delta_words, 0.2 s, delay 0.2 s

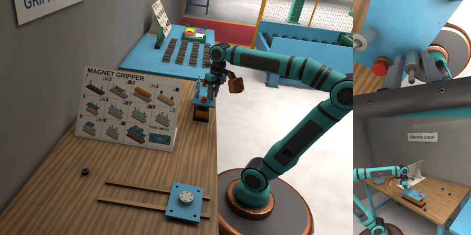R 249 625 1283, 0 100 0, 79 0 62, 33. Base. Camera 745, 6 52 85, 99 -11 0

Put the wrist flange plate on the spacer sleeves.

R left 4 up 85 near 21 cw 1 B500500500
